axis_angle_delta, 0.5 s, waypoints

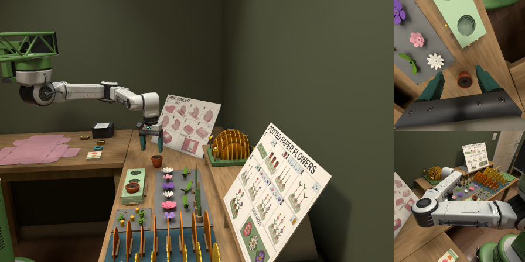R 502 -444 898, -1 1 -100, -1 100 1, 75. Base. Camera -910 -1089 1445, 92 28 -29, 29 -96 -1

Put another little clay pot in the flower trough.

position: 6.8 0.8 -4.3; rotation: -0.04 -0.97 0.24 0.2
base: 0.0 0.0 0.0
